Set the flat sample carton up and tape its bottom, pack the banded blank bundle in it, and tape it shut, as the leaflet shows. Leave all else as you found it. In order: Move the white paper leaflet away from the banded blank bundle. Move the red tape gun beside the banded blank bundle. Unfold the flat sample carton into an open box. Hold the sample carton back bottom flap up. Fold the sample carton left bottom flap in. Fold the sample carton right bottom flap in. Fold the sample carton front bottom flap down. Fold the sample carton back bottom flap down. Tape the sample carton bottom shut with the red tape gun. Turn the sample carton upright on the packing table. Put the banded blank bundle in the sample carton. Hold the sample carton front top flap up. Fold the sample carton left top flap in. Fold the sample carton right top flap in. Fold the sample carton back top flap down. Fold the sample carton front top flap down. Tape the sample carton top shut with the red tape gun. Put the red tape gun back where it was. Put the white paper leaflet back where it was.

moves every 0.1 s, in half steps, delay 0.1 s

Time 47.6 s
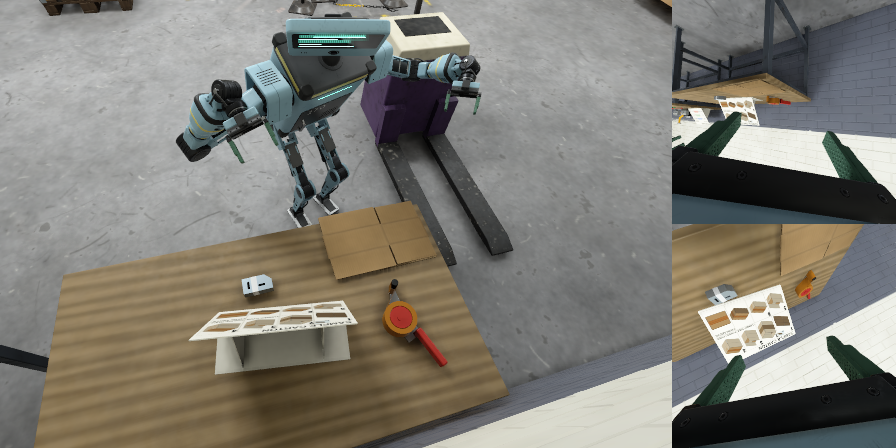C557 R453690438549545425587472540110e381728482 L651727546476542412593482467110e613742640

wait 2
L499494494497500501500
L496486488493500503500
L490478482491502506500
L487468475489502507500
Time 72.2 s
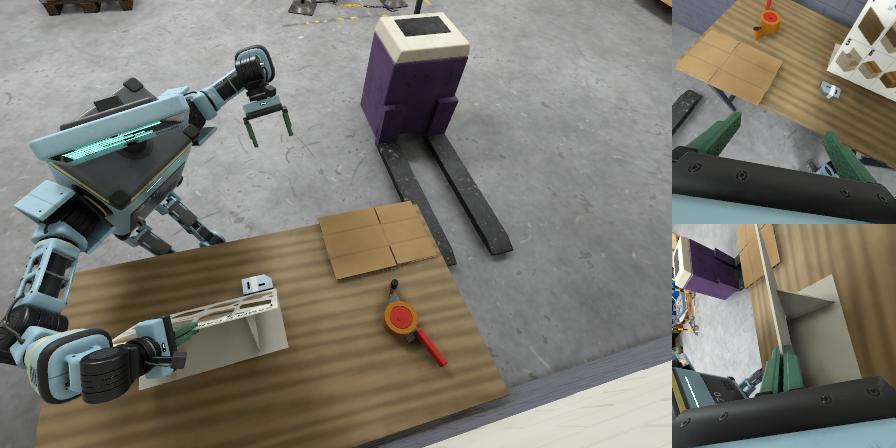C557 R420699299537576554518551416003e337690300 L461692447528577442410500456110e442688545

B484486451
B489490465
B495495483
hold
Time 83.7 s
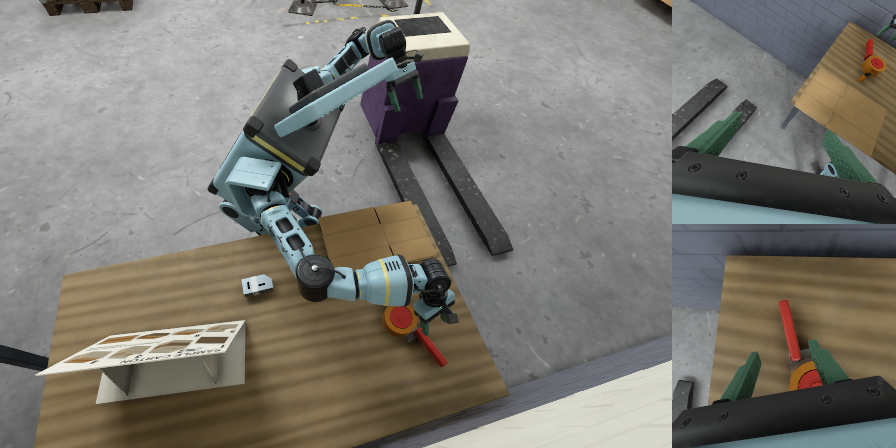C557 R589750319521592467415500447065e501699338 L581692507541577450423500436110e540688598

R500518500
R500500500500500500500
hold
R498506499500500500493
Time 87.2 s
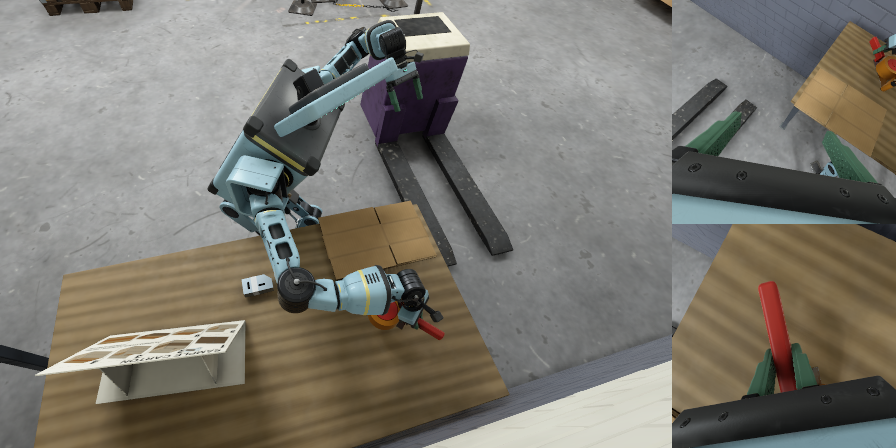C557 R580760327533592481450500414022e484703330 L581692507541577450423500436110e540688598

R473492540501462503500
R473492540502464501500
R471492538502464501500
R471492538501464503500
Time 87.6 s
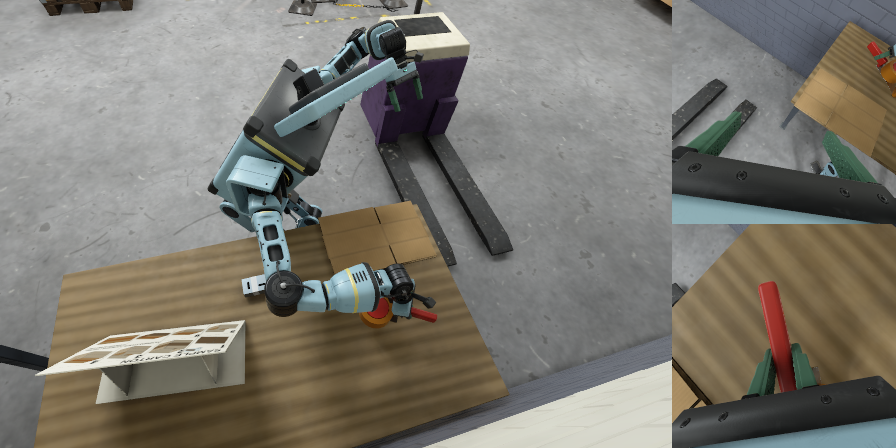C557 R574758335538592491475500403022e477703328 L581692507541577450423500436110e540688598

R471492538501462503500
R471492538501462503500
R471490538501462503500
R471492538501464503500e485494498
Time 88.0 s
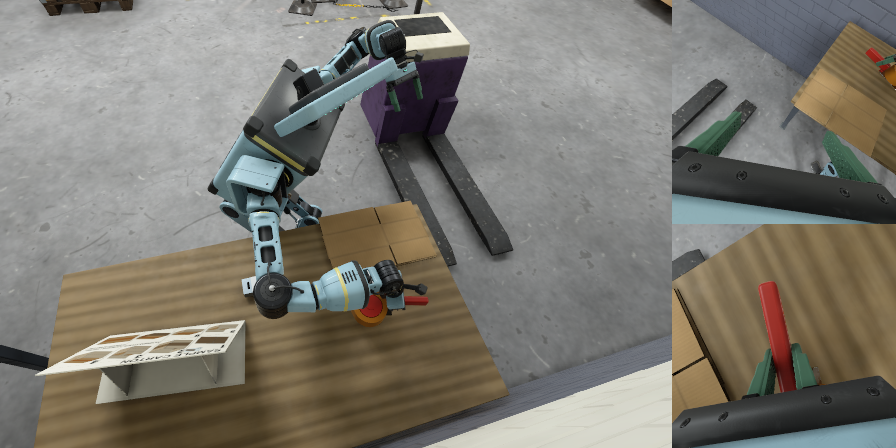C557 R568757344539592502504500400022e471704327 L581692507541577450423500436110e540688598

R470492540499464502500e485490498
R469492537499464502500
R469490537498464503500
R469490537498464503500
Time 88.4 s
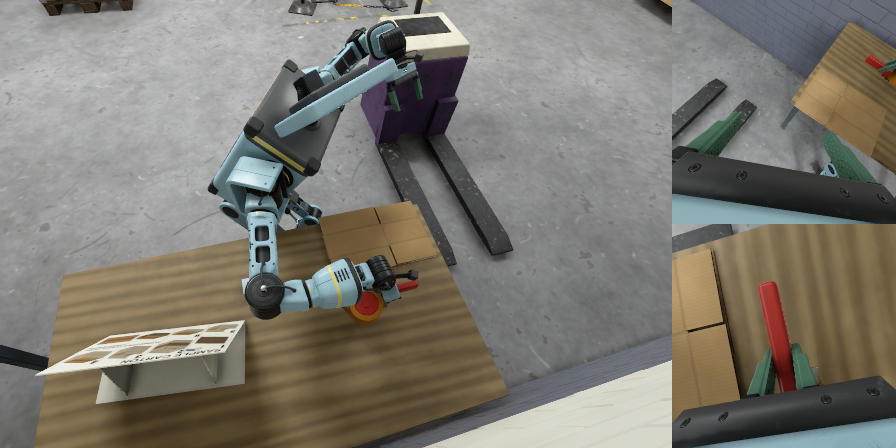C557 R562756352537592512531500405022e467703326 L581692507541577450423500436110e540688598

R468492539501462503500
R469494537501462503500
R468492536499464502500
R470492533499466502500
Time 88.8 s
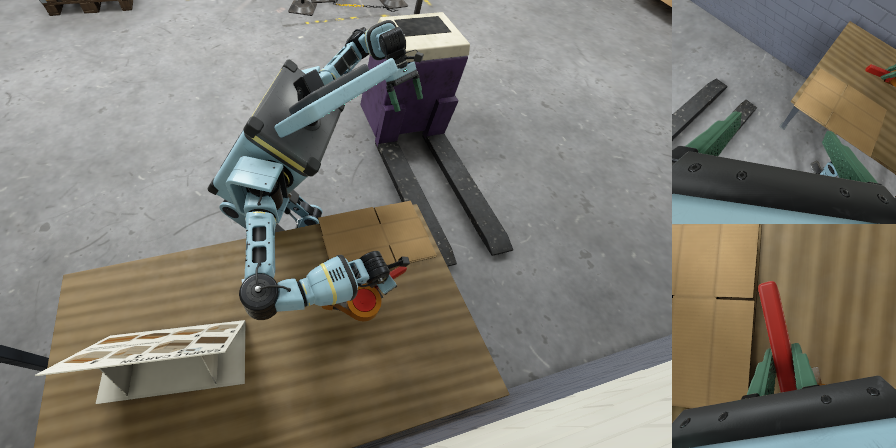C557 R556754360532592522556500417022e465703326 L581692507541577450423500436110e540688598

R482494522499478502500
hold
R500498500496500502500
hold
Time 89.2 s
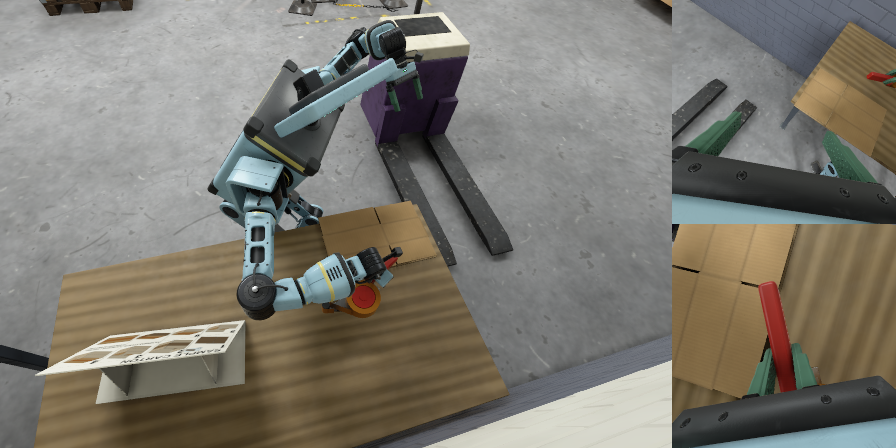C557 R553754364528592526567501425022e464703326 L581692507541577450423500436110e540688598

hold
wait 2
B497501497
B490505490
B481511479
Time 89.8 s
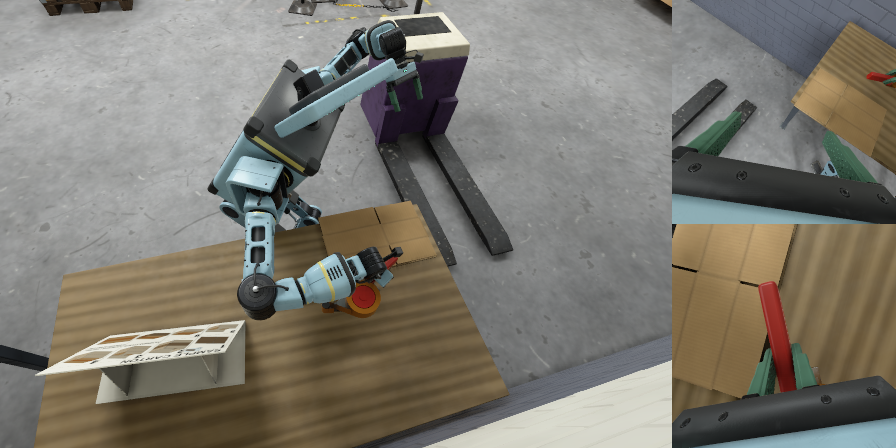C557 R552754364528593525566500425022e461703327 L581692507540577450422500437110e540688598

B471517467
B461522456
B454526449
B449529443
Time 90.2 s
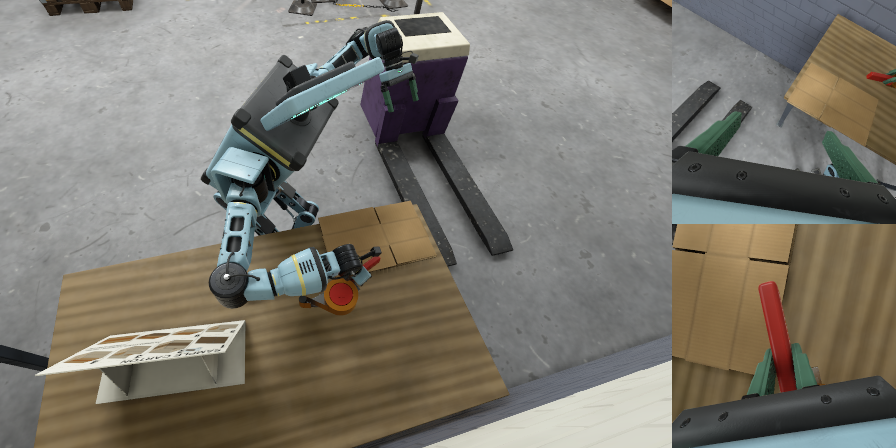C557 R528754366531593522557500418022e431703341 L573692505535577446416500446110e542688600

B445532438
B444534436
B443534435
B446532438
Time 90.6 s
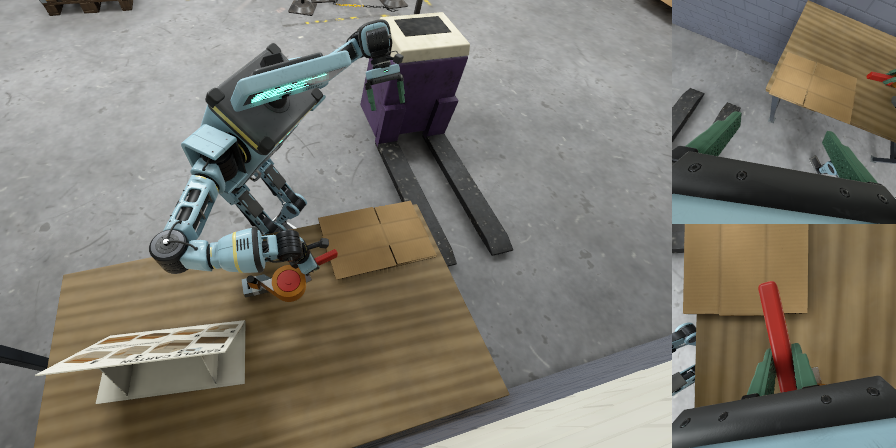C557 R488754376535592516541500409022e387703370 L558691504524577441407500462110e546688603

B450529443
R501500498498500503500 B456526450
B462522457
R501498498 B470517466
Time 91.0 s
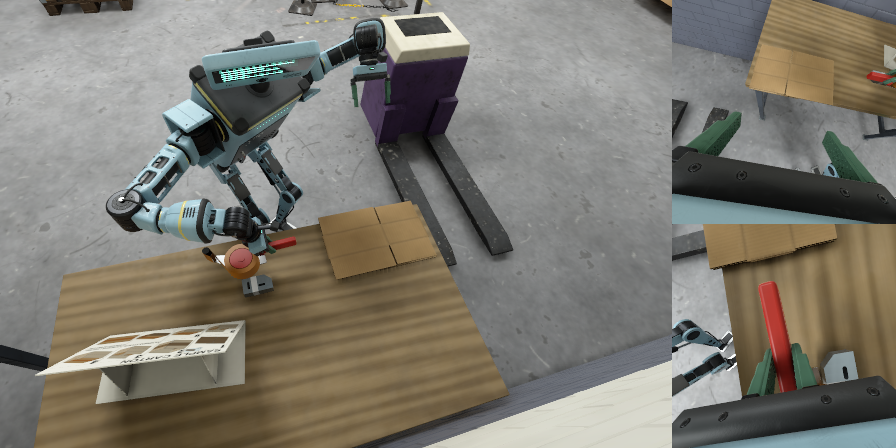C557 R455754390537593509525500403022e356703399 L545691505514577437402500478110e549688605

B480511477
B491505489
hold
hold
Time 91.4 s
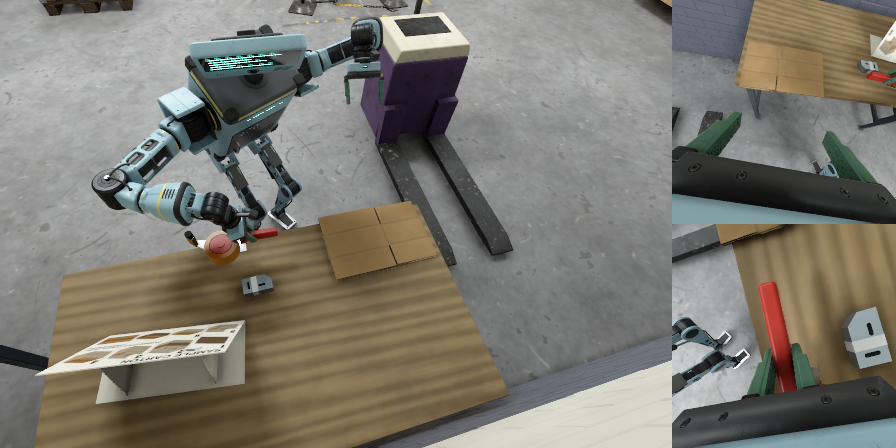C557 R444753397537593507519500402022e349703408 L540691506510577437401500484110e550688605

hold
hold
hold
hold
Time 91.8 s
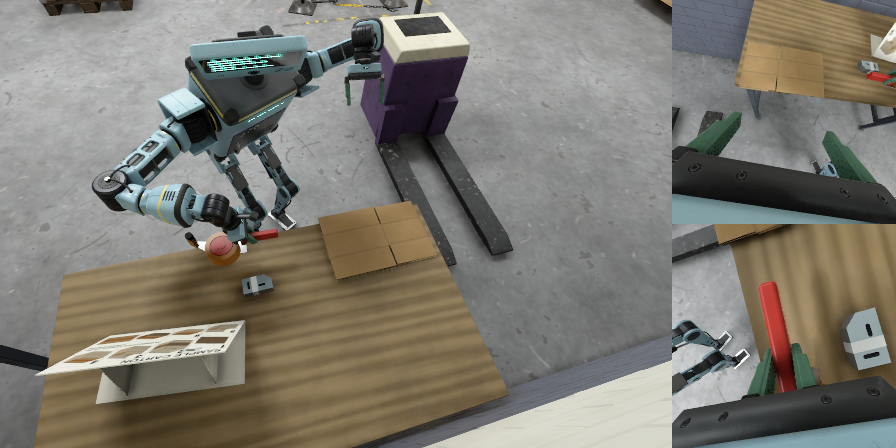C557 R444753396537593507520500402022e349703407 L541692506510577437401500484110e550688605

hold
R509542501499498502500
R518582502499496502500
R516582501
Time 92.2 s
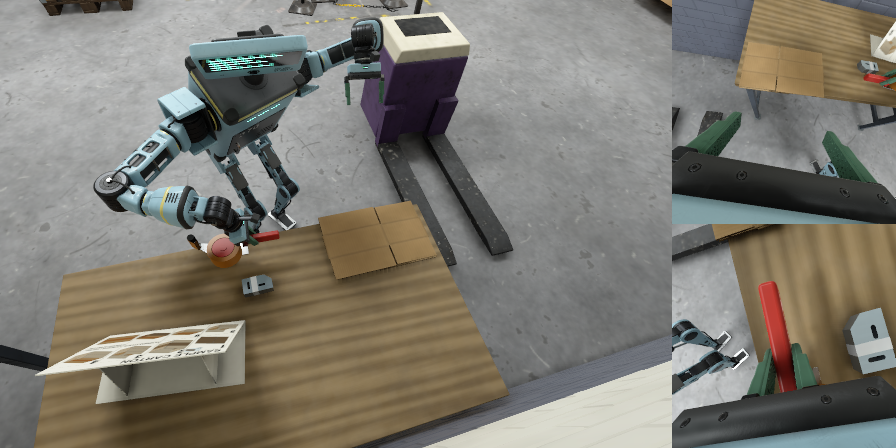C557 R446762396537593508521500402022e351705407 L541692506510577437401500484110e550688605

R510560499
R503542499
R499532502500500500510
R499518502500500500506
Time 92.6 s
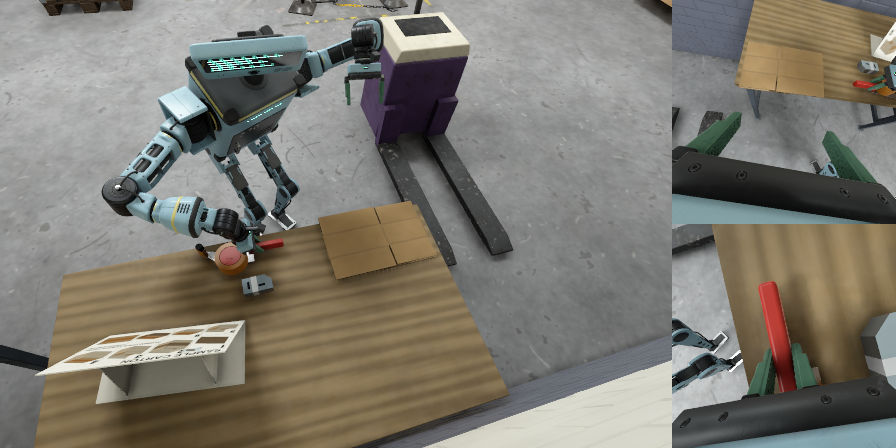C557 R447773396537592508522500402027e353708406 L541692506510577437401500484110e550688605

hold
hold
R500500500499500502528
hold
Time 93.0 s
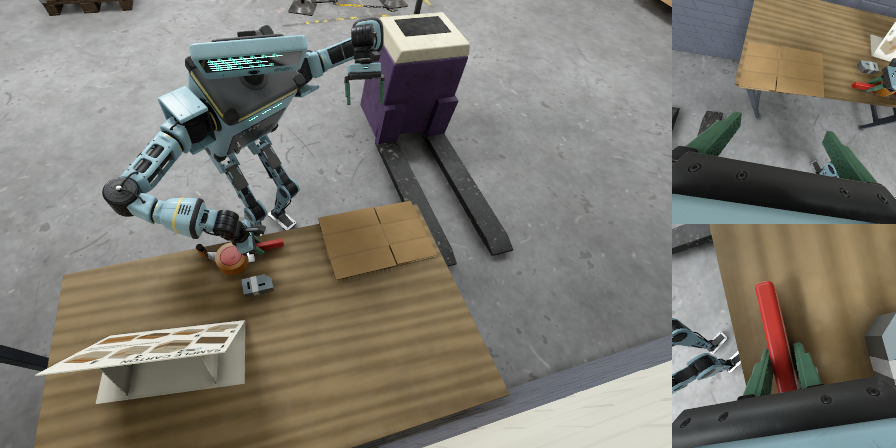C557 R447774396537593508522500402028e353709406 L541692506510577437401500484110e550688605

hold
hold
hold
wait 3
R488470497
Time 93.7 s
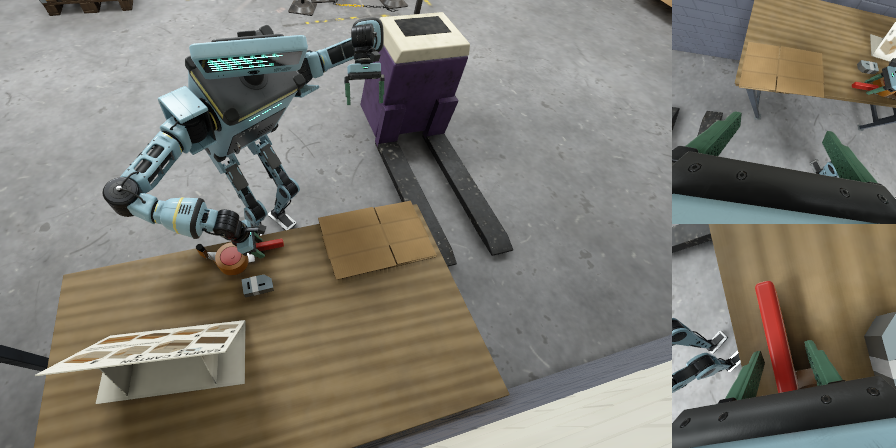C557 R447774396536593508522500402056e353709406 L541692506510577437401500484110e550688605

R479442496
R485436502501502498500
R503448514501506498506e494480501
R539468536499512497500
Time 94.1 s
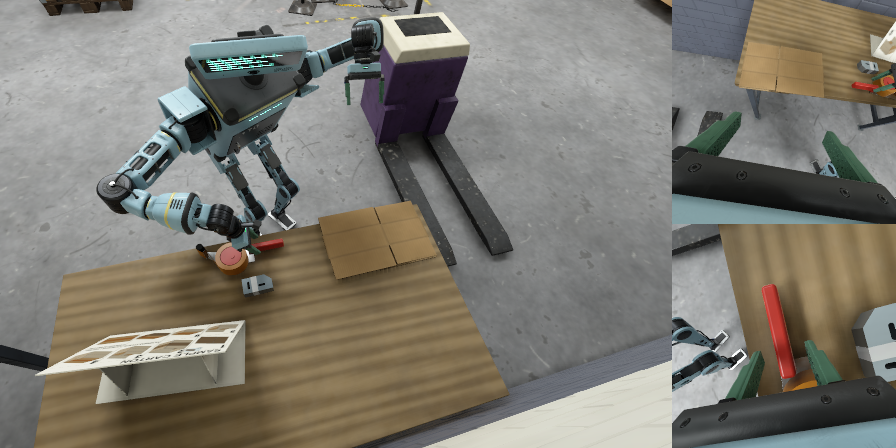C557 R445763397538592508520500402056e349705407 L541692506510577437401500484110e550689605

R569484555499518494511
R584494565500520493500
R584496565500520493504
R584494565500522493500
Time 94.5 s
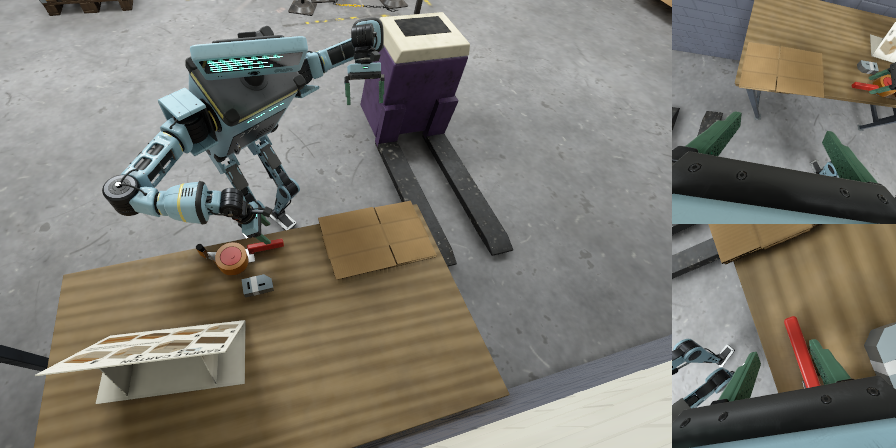C557 R460760408542591502507499400071e362705402 L541691506510577437401500484110e551689605

R584494565500522493505
R586494566500522493500e601498486
R584494565500522493505e602496491
R583494564500520493500e609500500
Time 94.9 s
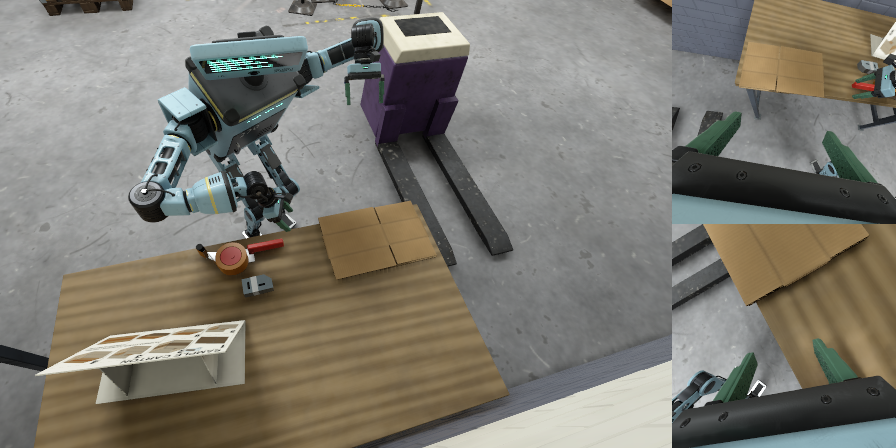C557 R478758422546588494491498400081e384705399 L541691506510577437401500484110e550688605

R583496564500520493504e612504506
R584492565500522493500
R584494565500522493505
R584492565498522492500
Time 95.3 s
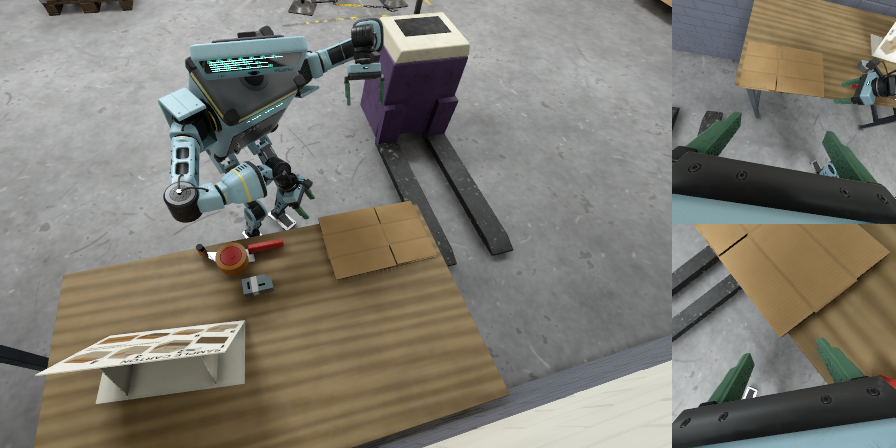C557 R497757436549586487475499403090e409706402 L541692506510577437401500484110e551689605

R578494561498520492500
R548496537499512494500e562502529
R516498512e520496510
R500500500501500498500e498496499
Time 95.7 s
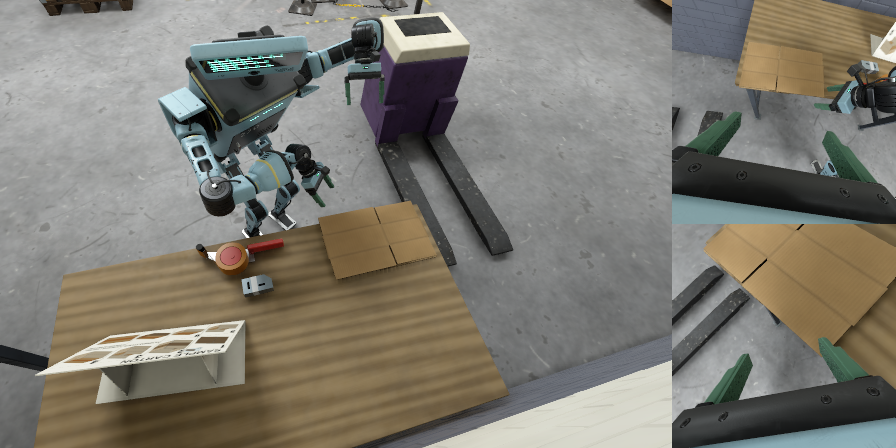C557 R510756447551584480464499407090e424706408 L541691506510577437401500484110e550688605

hold
hold
hold
B501502499
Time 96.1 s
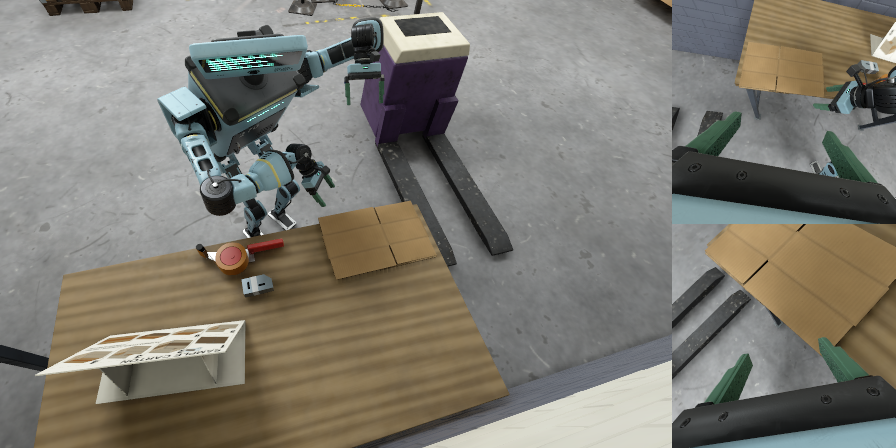C557 R510756447551584481464500407090e423707408 L541692506510577437401500484110e550688605

B503505497
B505508494
B507512491
B509515488
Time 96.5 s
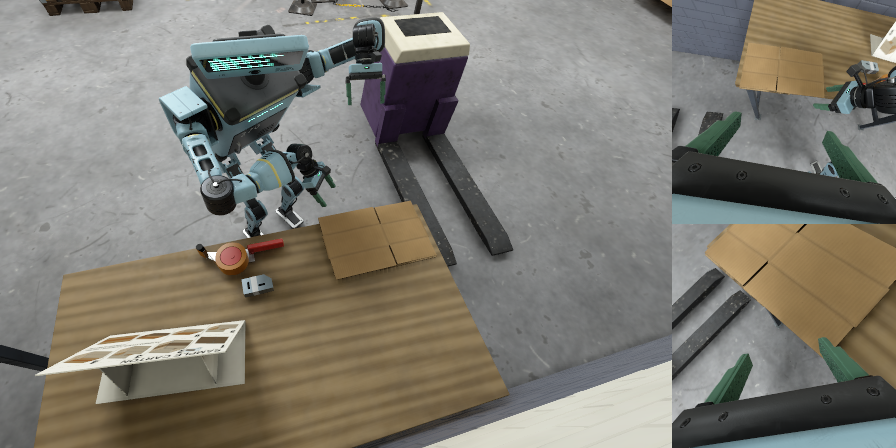C557 R511756446551584480463500407090e425707409 L543692505510577437401500485110e555688604

B510518486
B512521485
B514524483
B515527480
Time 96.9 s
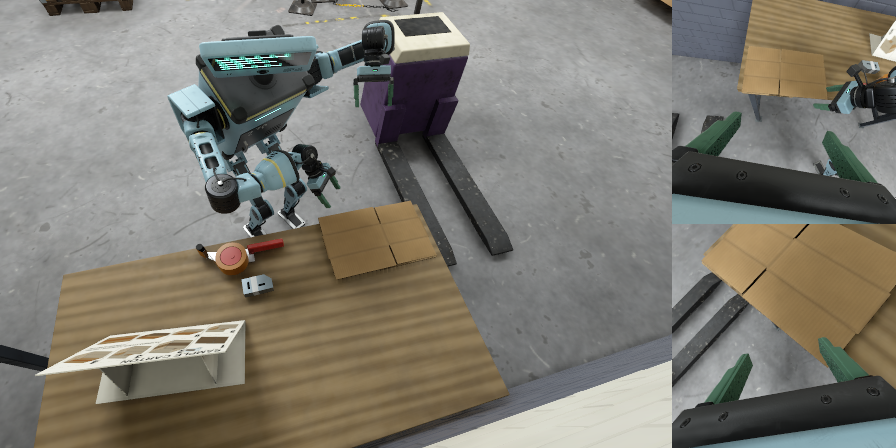C557 R516756444550584478459500409090e429707411 L550691502507577436401500489110e568688600

B516529478
B518531477
B519533476
B520534474
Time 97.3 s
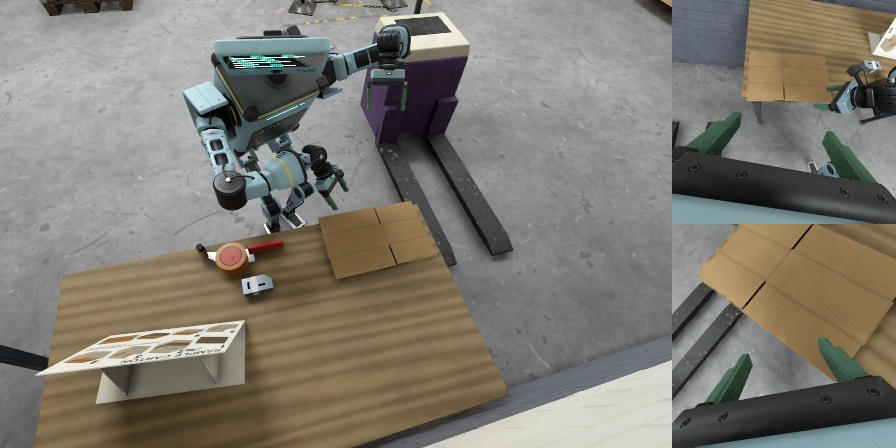C557 R524756442548584475453500412090e435707414 L562691497503577436400500496110e587688593

B521536472
B522537472
B523538472
B523538472
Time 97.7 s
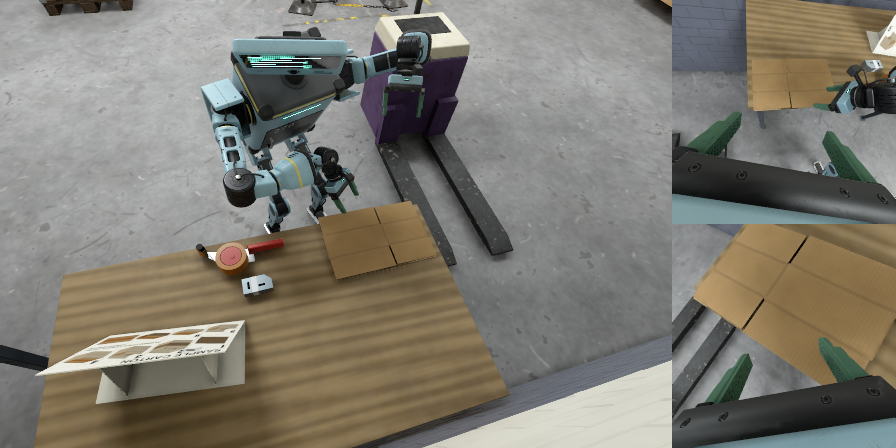C557 R534756437546584471446500416090e442707417 L576692489497577436400500504110e609688582

B523539471
B523539470
B522538471
B521537472
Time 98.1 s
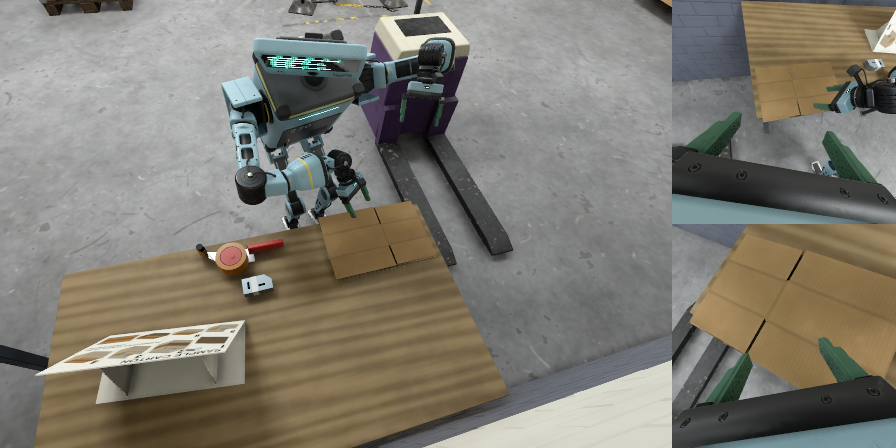C557 R544756432543584467439500421090e450707420 L590692479491577436401500513110e631688570

R498500499 B521536473
B521535474
B520534475
B518532476
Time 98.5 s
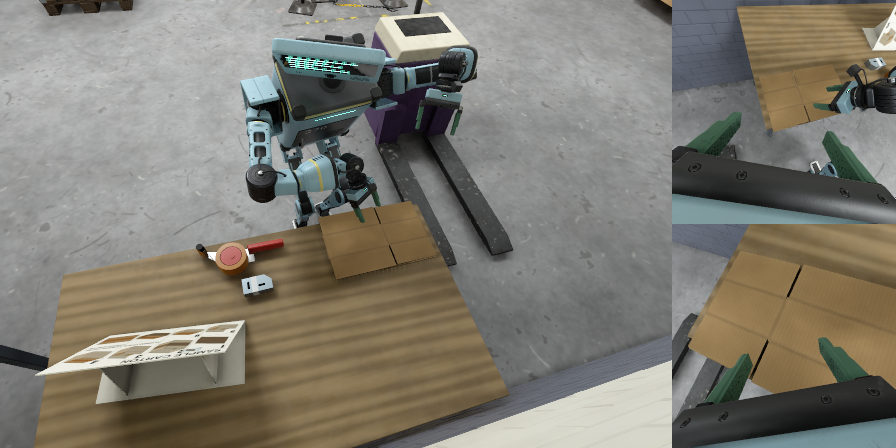C557 R552756426540584463433500426090e458707422 L602692469486577437402500521110e650688556

B517529478
B516527480
B514525482
B512522483
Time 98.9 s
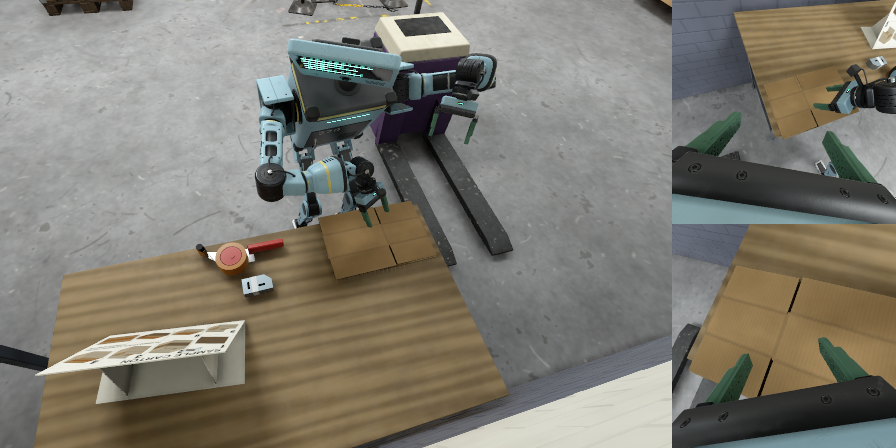C557 R558756420538584461428500431090e464707423 L611692461482577438404500527110e664688545

B511519486
B509516488
B507513490
B505509493
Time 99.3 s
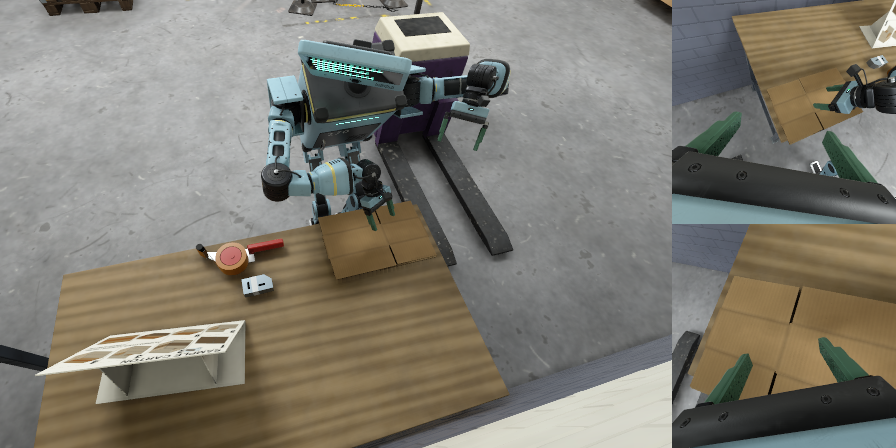C557 R562756417536584459425500434090e467707423 L617692455480577439405500531110e672688538

B504506496
hold
hold
hold
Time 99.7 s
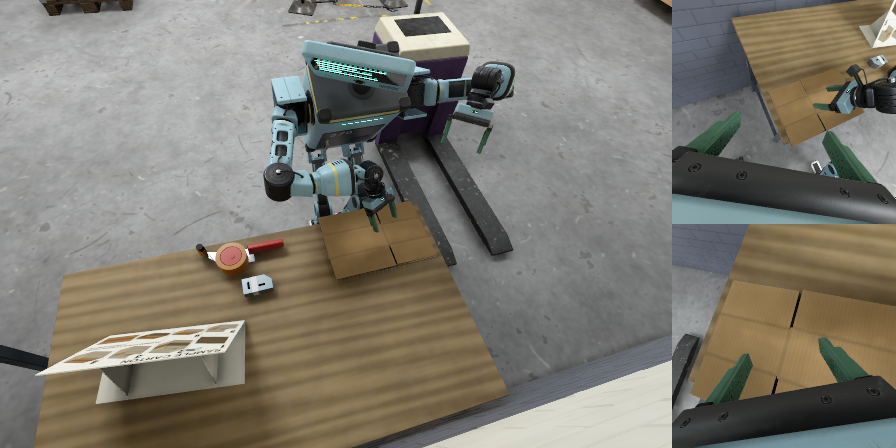C557 R563756416536584459424500434090e468707423 L618692454479577439405500532110e674688536

R490520494
R484542485
R478552482
R480546483500502500500
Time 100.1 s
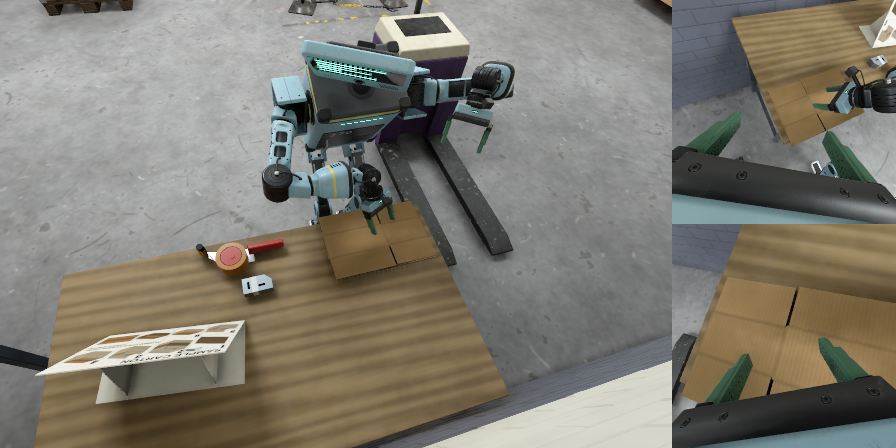C557 R561762414536584459425500434090e465711423 L618692454479577439405500532110e673688536

R485542486
R491538492
R493534496e492512502
R497528498
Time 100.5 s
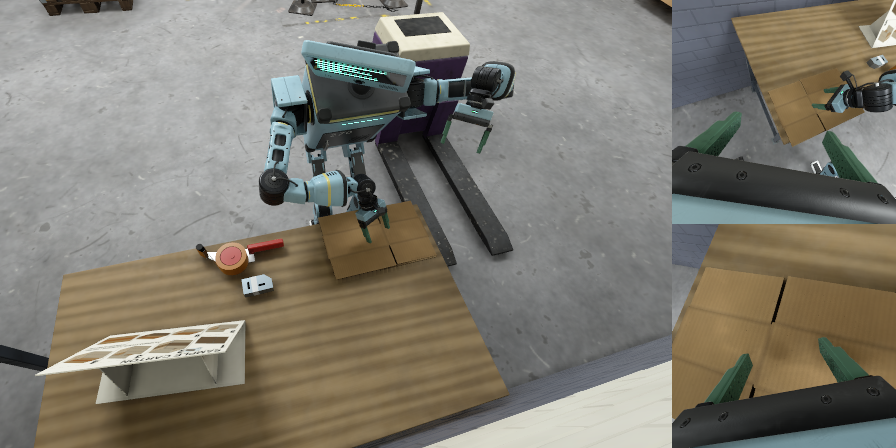C557 R557771411535584459424500435090e463715424 L618692454479577439405500532110e673688536

R500514500
hold
hold
R500506500
R499512497
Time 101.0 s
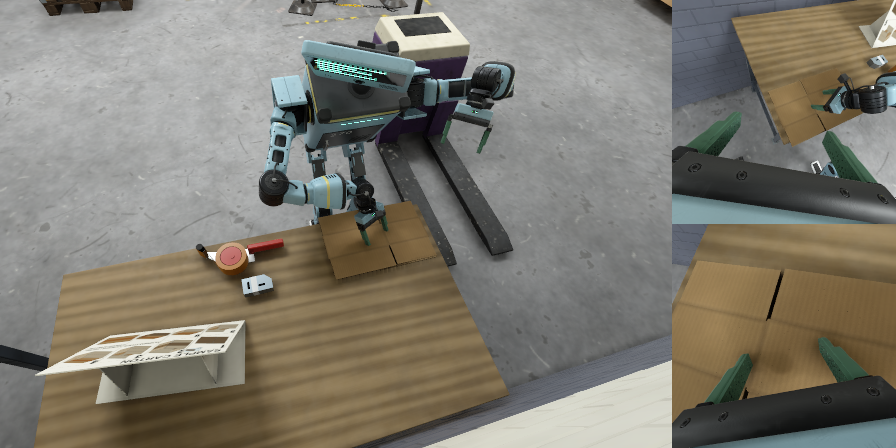C557 R557774411536584458424500435089e463716424 L618692454479577439405500532110e673688536

R499516494
R496518491
R495520482502500501500
R490520470
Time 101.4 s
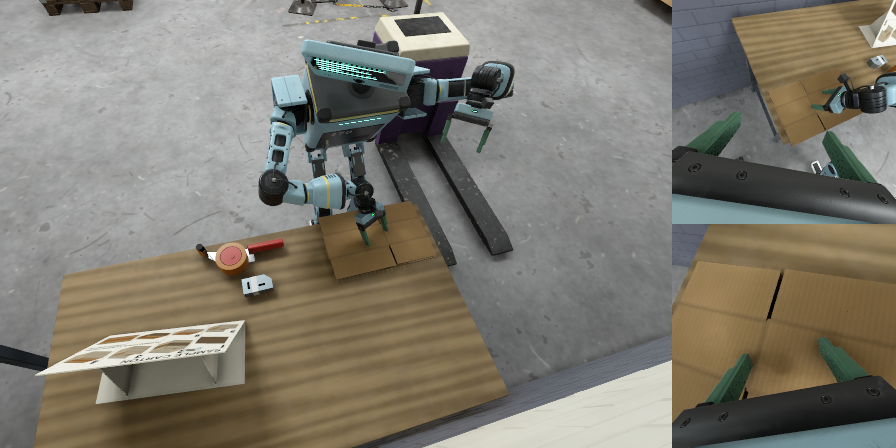C557 R557774410536583458424500435089e462717424 L618691454479577439405500532110e673688537

R484522457
R480524445
R475526435
R471524430
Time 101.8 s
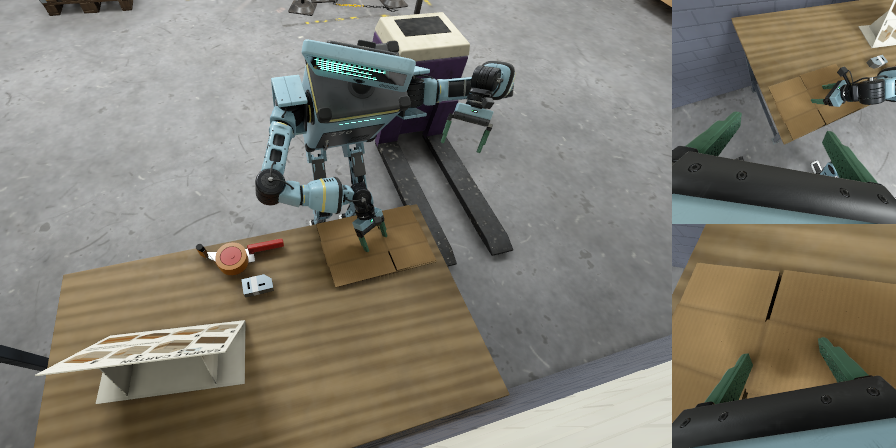C557 R554774401537583458424500435089e459716425 L618691454479577439405500532110e674688537

R472524428
R473524426
R478524441
R484524469
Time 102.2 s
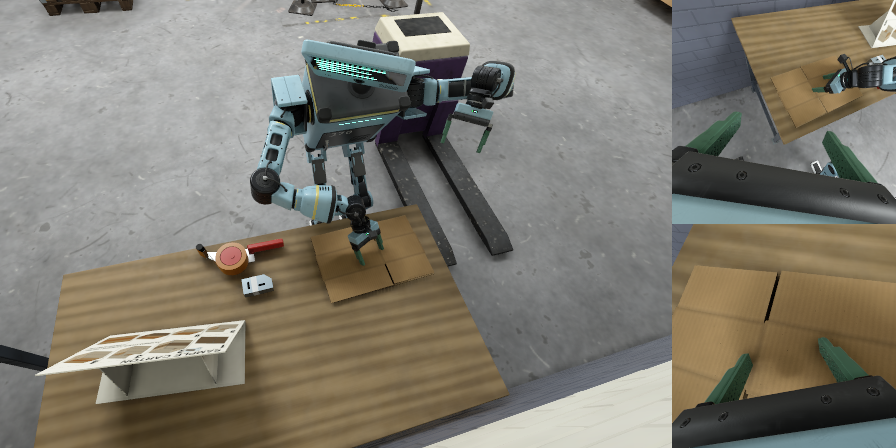C557 R550774388537583458424500434089e455716425 L618691454479577439405500532110e673688536

hold
hold
hold
R493496493 L480534471501504498494
R494472494 L461568445503508499489
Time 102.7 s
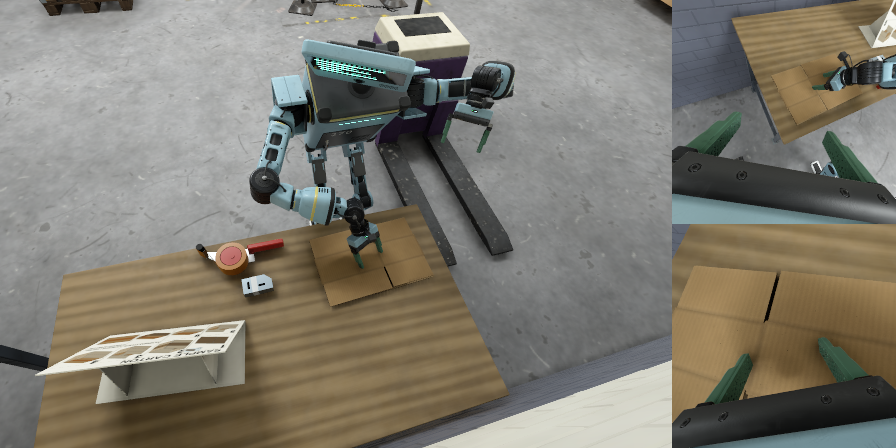C557 R549774388536583458424500435089e455715425 L618692454479576439405500532108e673688535

R499454502500496504497e498466496 L453584435503510499500
R497456517496490507492 L455580441501510498494
R495468527491482514500 L456580442501510498500
R493484533488476519495 L456580439503508499495e489514439
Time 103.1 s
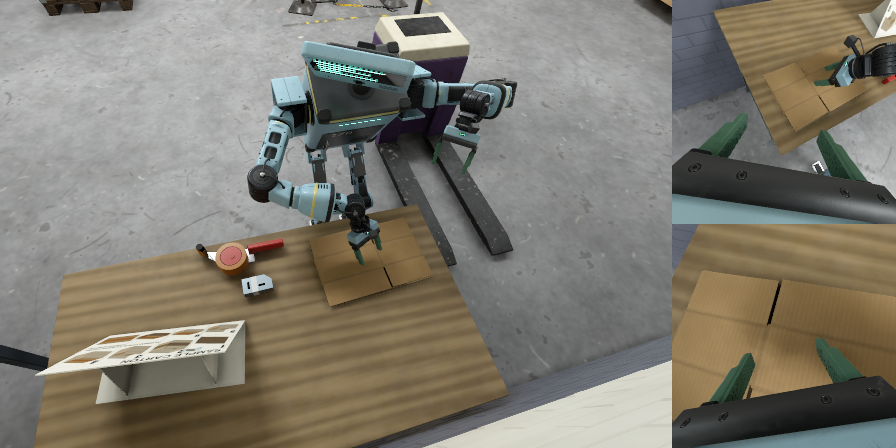C557 R548765389535584458427496431082e454709425 L608709440476578443408501539093e672691522

R494492536489474521500 L456580439503508499500e484516436
R493492538489474521494 L455580441501510498494e479518432
R493492541487474520500 L456582439500510500500e477524436
R494492539487474520494 L454580438500508500495
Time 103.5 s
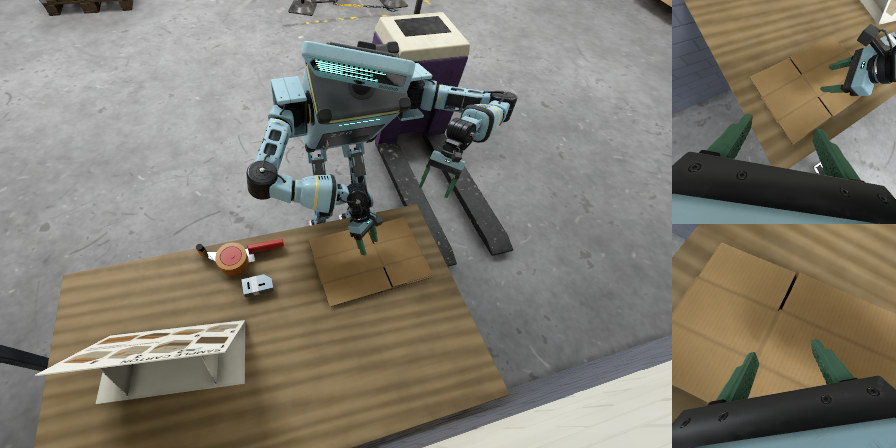C557 R547763397529585457444479420071e455704424 L598726427472579446411500546082e668695508

R493494538489474521500 L454582438503508499500
R493492538489474521494 L455580441501510498494
R493492538487474520500 L455580441501510498500
R493492538487474520494 L456580439501508498494e455534436
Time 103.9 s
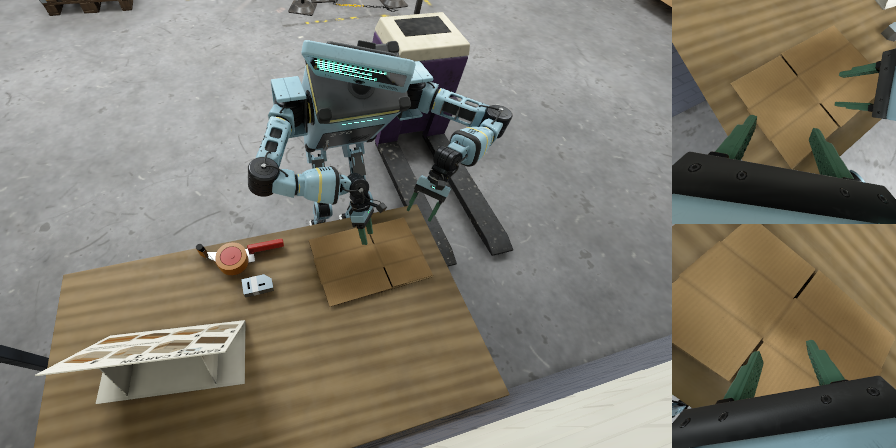C557 R546761405525585454465464414059e457700424 L588744414469581449415500552071e660703493

R493492538487474520500e517474499 L456580439501508498500e454534442
R493490538487474520495 L456582439501510498495e448538444
R493490538489476521500 L456580439500510500500e442540445
R494494539489476521494 L458576443500508500500
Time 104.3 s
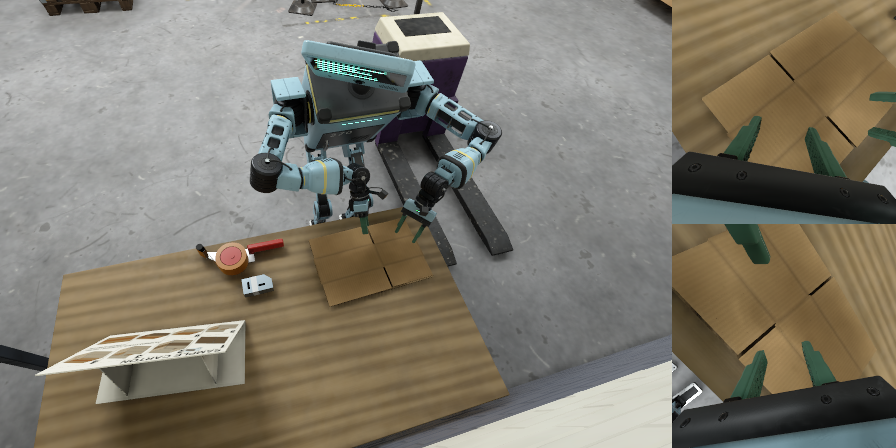C557 R544759414521584451489452413048e460695424 L579761401467582453418500558060e648711480

R494492539487474520500 L476546463
R493492538487474520494 L491518487
R493490538488474523500 L501500498500500500500
R495492535489476521500
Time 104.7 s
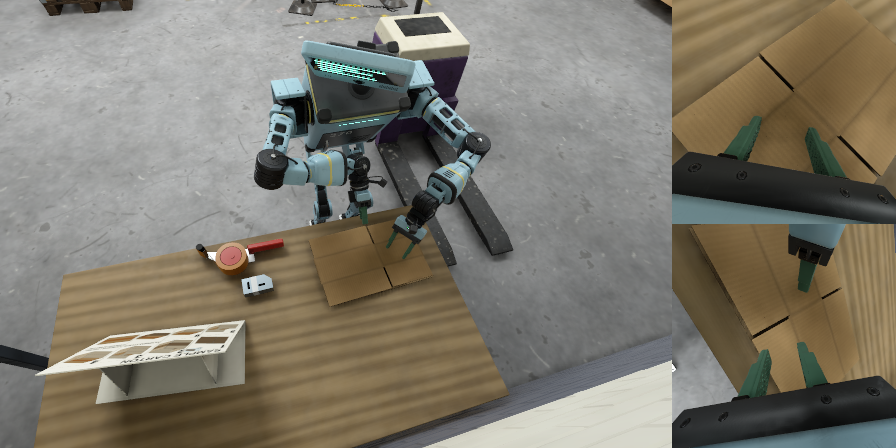C557 R543757422518583447513444418036e465690424 L574770395465582454420500560060e644714477

R497494519493486512500
hold
R499500502
hold
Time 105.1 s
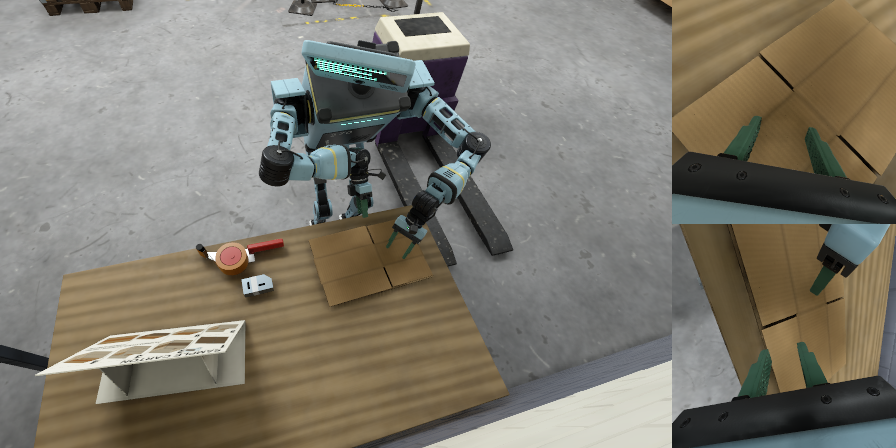C557 R542756426516581444525442422036e468689424 L574770395465582454420500560060e644714477

hold
R503492499e494510498 L500490500e500512504
R503476499e488518497 L501474498e496518510
R501460498498500499500e486514500 L501458498498500499500e493510512
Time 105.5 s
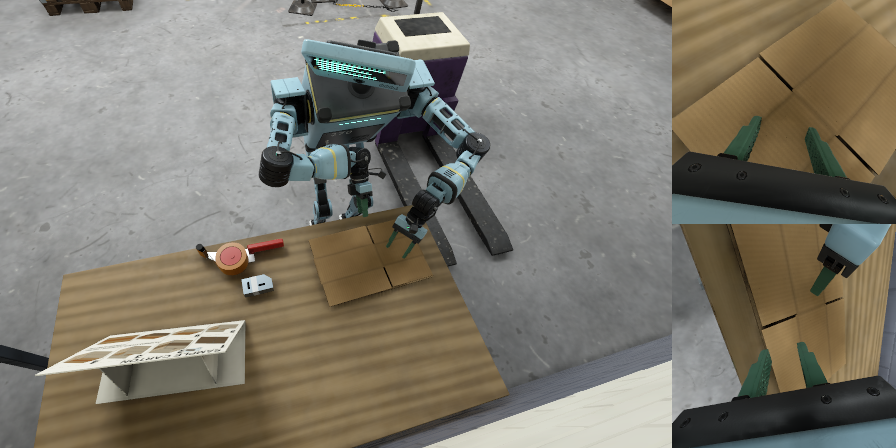C557 R543754426517582445525442422036e466690424 L574767394465582454420500560060e643716478

R500448500e486504503 L499446497e488500511
R500440500e487498506 L498438499e486494510
R501442498e489490507 L500442500e487486509
R501458498e493484507 L500458500e487480509
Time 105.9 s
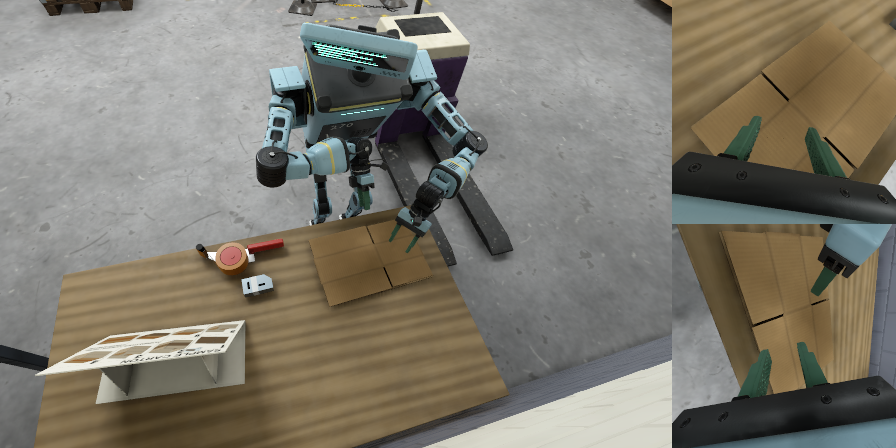C557 R543741426517581444524442423036e464690425 L574754394466582454420501560060e641715480

R500460500e495482508 L501460498498500499500e487478509
R500460500e494482510 L501460498e486478510
R500460500e494484513 L500460500e484478511
R502460501e493488515 L497460501e481478512
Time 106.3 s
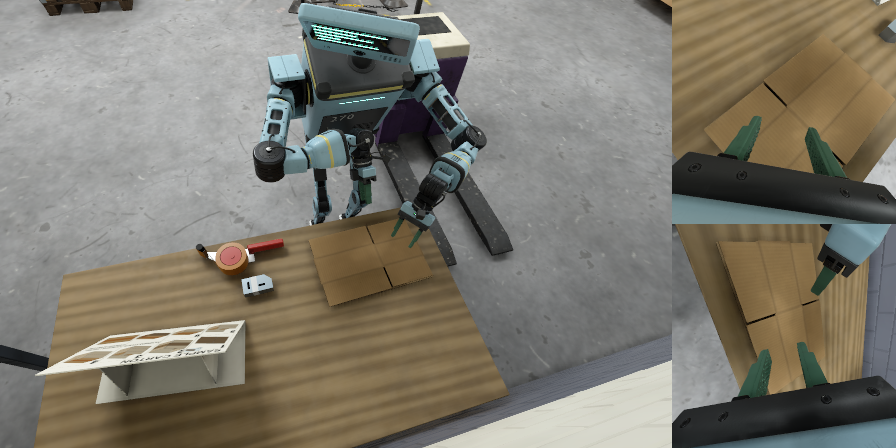C557 R543732426517581444524442423036e463686427 L575745394466581453420501560060e638710482

R501468503e492494516 L499470502502498501500e477482514
R499482502e492502521 L501488503e473490516
R500500500502500501500e493518515 L499504502502500501500e478508512
Re497520505 Le491514504
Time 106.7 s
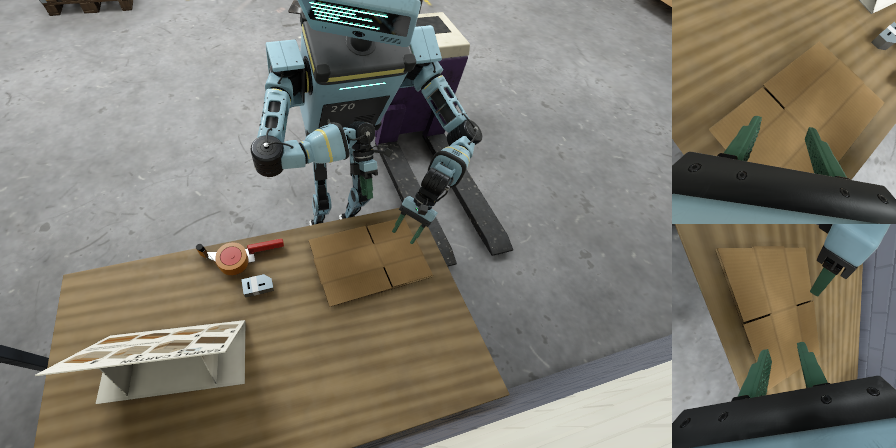C557 R542728426516581444525442422036e461686431 L574741394466582453420500560060e633707485

hold
hold
hold
R502544504 L500532500
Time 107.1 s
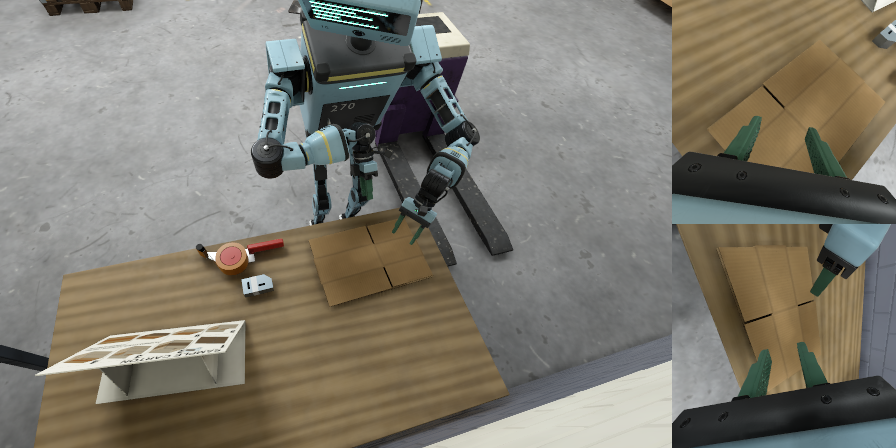C557 R542729426516582445525442422036e461688431 L574742395466582454420500560060e633709485

R506588506501498498500 L501566498
R504600505 L500584500
R503590502 L500570500
R502592504499498497500e496542514 L500544500
